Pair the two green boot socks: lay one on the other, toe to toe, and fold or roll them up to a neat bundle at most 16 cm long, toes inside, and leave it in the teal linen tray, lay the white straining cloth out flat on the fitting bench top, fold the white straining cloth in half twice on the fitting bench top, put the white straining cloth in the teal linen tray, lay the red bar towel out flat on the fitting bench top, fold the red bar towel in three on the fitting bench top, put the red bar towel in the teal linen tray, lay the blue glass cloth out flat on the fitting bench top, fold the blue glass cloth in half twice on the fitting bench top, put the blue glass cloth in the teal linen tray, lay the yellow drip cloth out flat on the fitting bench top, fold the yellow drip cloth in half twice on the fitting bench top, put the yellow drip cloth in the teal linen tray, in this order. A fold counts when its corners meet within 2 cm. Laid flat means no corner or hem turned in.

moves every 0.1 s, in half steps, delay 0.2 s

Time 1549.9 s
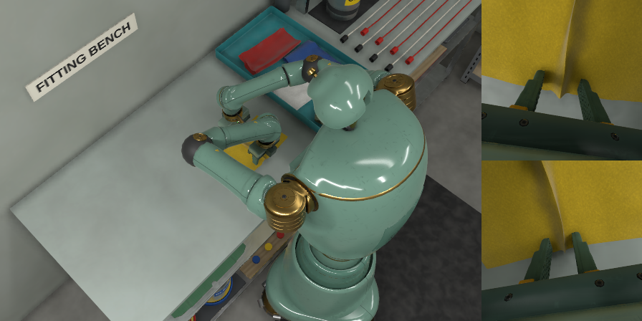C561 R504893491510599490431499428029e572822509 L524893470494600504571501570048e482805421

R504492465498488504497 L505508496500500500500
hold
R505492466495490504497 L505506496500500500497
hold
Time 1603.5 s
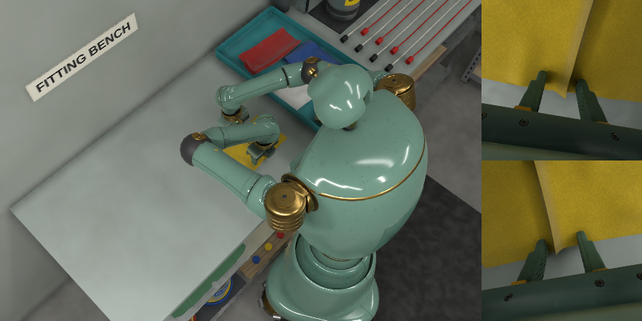C561 R504893491510599490430500429042e572823507 L523893469494600505573501569042e481803421

L505506496
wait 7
L505508496
hold
L505506496
hold
hold
hold
hold
hold
L505508496
hold
L505506496
hold
hold
hold
hold
hold
L505508496
hold
L505506496
hold
hold
hold
hold
hold
L505508496
hold
L505506496
hold
hold
hold
hold
hold
L505508496
hold
L505506496
hold
R504490462496488505497 L505506496500500500497
hold
R502490463496488505497 L506508495498500501497
hold
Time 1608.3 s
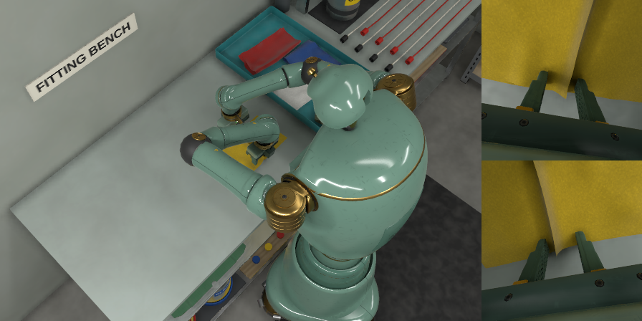C561 R504893491510599490430500429039e572823507 L523893469494600505573501569039e481803421

R504490462496488505497 L505506496500500500497
L505506496
R502490463496488505497 L505506496500500500497
hold
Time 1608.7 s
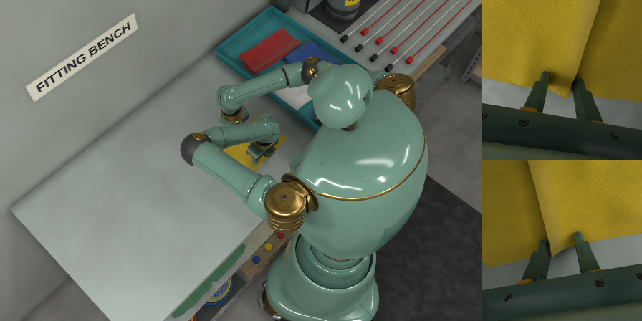C561 R504893491510599490430500429034e572823507 L523893469494600505572501569034e482803421

R502490463496486505497 L505508496498500501497
hold
R504490462496488505497 L505506496500500500497
hold
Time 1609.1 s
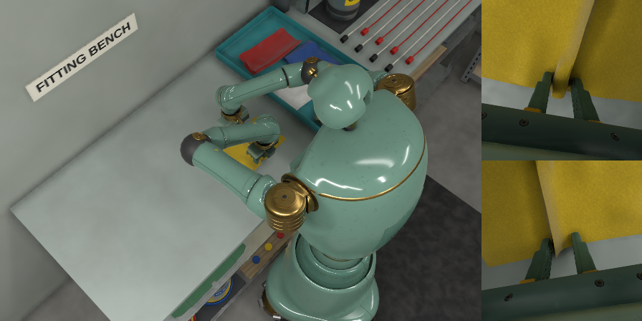C561 R504893491510599490430500429028e572823507 L523893469493600505572502569029e482803421

R502490463496488505497 L505508496500500500497
hold
L506506495498500501497
hold
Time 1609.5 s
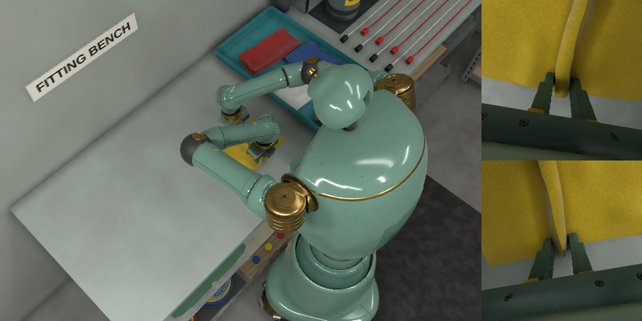C561 R504893491510599489430500429022e572823507 L523893469494600505572501569024e481803421

hold
L505508496
hold
L505506496
L505506496499500498504
hold
L505508496
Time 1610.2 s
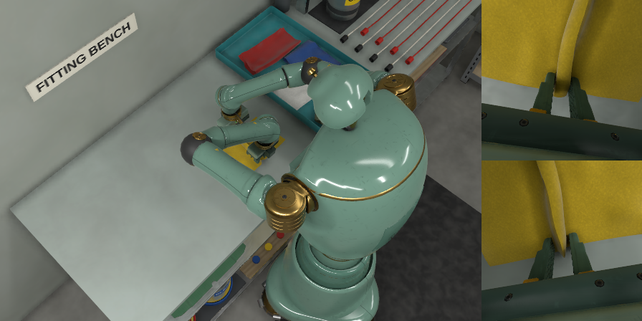C561 R504893491510599489430500429022e572823507 L523893469493600505572502569021e482803421

L505508496500500500497
L505506496
hold
hold
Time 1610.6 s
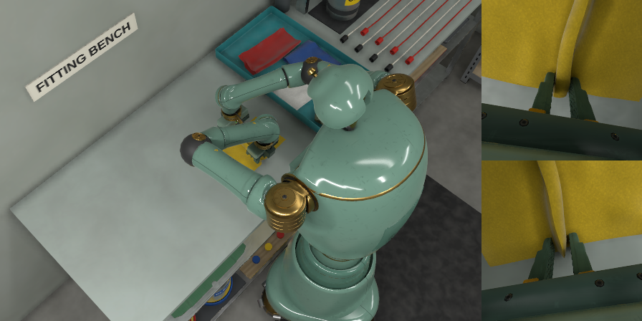C561 R504893491510599489430500429022e572823507 L523893469494600505572501569022e481803421

hold
L505508496
R502488463
hold
R502490463 L505506496
hold
hold
hold
hold
L505508496
hold
L505506496
hold
hold
hold
L505508496
hold
hold
L505506496
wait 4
L505508496
hold
hold
L505506496
hold
hold
hold
L505508496
hold
L505506496
hold
hold
R504488462499488506497 L505508496498500501497
hold
R502490463496488505497 L505506496500500500497
hold
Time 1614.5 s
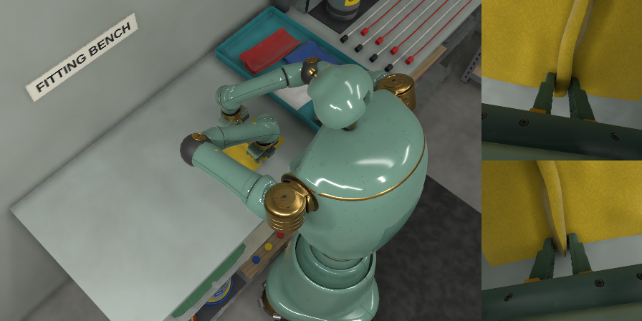C561 R504893491510599490430500429019e572823507 L523893469494600504572501569020e481803421

R502490463496488505497 L505506496500500500497
hold
hold
L505508496
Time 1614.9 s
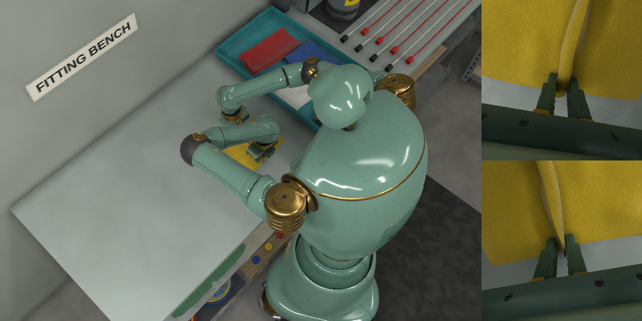C561 R504893491510599490430500429014e572823507 L523893469494600505572501569016e481803420

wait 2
R502490463496486505504 L505508496498500501505
hold
L505508496500500500497
L505506496
R502488463
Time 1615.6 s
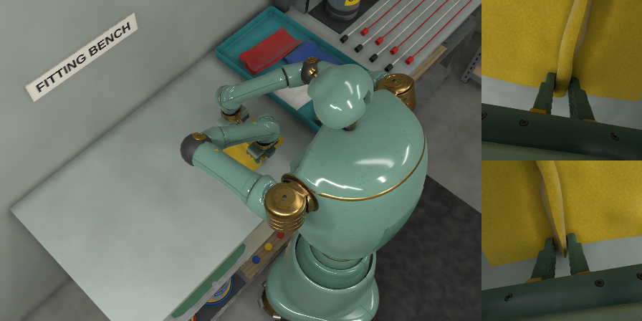C561 R504893491510599489430500429018e572823507 L523893469494600504572502569021e482803421

hold
R502490463496488505504 L506506495498500501504
hold
R502490463499488506504 L505506496500500500504
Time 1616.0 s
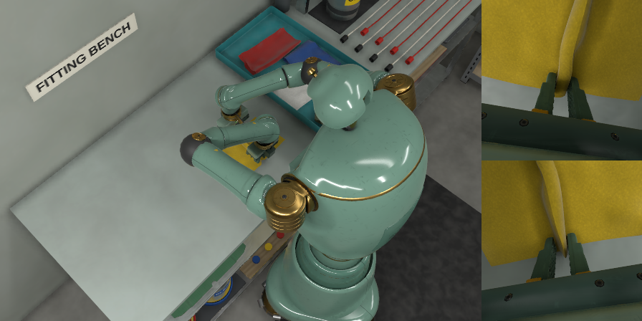C561 R504893491510599489430500429022e572823507 L523893469494600505572501569020e481803421

hold
R502488463496488505504 L505508496500500500504
hold
L505506496
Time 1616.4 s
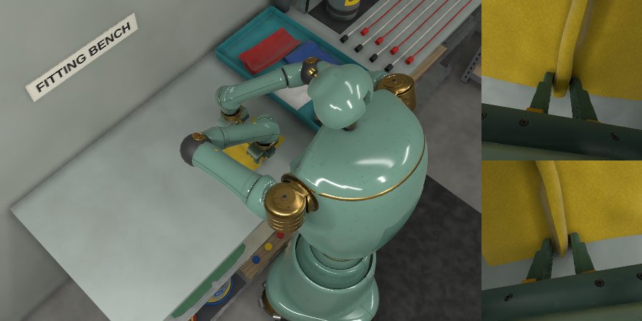C561 R503893491510599490430500429029e572823507 L523893469494600505572501569029e481803421

R502490463
L506506495
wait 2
R502490463498486507504 L505506496498500501504
hold
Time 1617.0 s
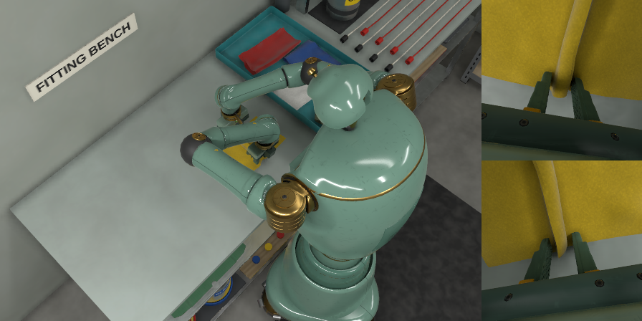C561 R503893491510599489430500429029e572823507 L523893469494600505572501569029e481803421

hold
hold
R502488463498488504504 L505506496500500500505
hold
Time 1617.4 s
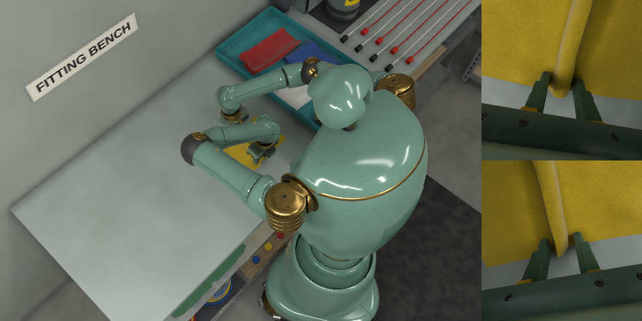C561 R503893491510599490430500429033e572823507 L523893469494600504572502569033e482803421

R502490463496488505500
L506508495
hold
hold
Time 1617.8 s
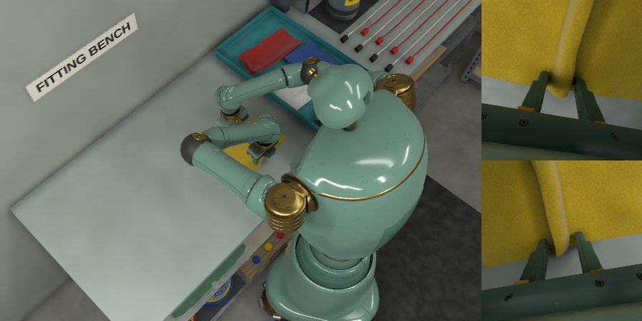C561 R503893491510599489430500429037e572823507 L523893469494600505572501569038e482803421

L505506496
R504488465
hold
hold
R504490462
hold
R502488463
hold
R504490462
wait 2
R502488463
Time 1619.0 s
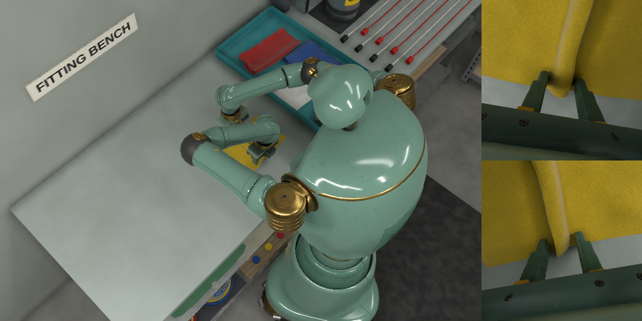C561 R503893491510599490430500429037e572823507 L523893469494600505572501569038e482803421

hold
R504490462
hold
hold
R502488463
hold
hold
R504490462
hold
hold
R502488463
hold
R504490462
hold
hold
R502488463
hold
hold
R504490462
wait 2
R502488463
hold
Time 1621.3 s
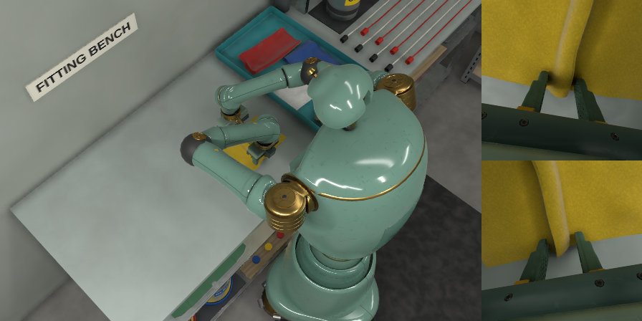C561 R503893491510599490430500429037e572823507 L523893469494600505572501569038e482803421

hold
R504490462
hold
hold
R502488463
hold
hold
R504490462
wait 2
R502488463 L506506495500500500504
L506506495500500500508
hold
R502490463 L504506495498500501504
